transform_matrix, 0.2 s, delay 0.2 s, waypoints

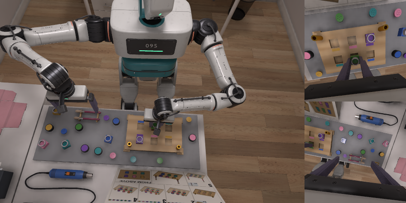R 375 -298 220, 0 0 -100, 0 -100 0, 128. L 387 28 59, -6 -6 -100, -6 -100 6, 33. Base. Camera 706 -35 989, -43 5 -90, 2 100 5
right matrix: 1.000 0.000 0.000 0.375 0.000 -1.000 0.000 -0.298 0.000 0.000 -1.000 0.220; gripper: 0.128
left matrix: 0.996 -0.063 -0.065 0.387 -0.067 -0.996 -0.057 0.028 -0.061 0.061 -0.996 0.059; gripper: 0.033
base: 0.000 0.000 0.000

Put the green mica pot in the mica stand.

right matrix: 1.000 0.000 0.000 0.375 0.000 -1.000 0.000 -0.298 0.000 0.000 -1.000 0.219
left matrix: 0.996 -0.064 -0.063 0.388 -0.067 -0.996 -0.057 0.029 -0.059 0.061 -0.996 0.058; gripper: 0.024
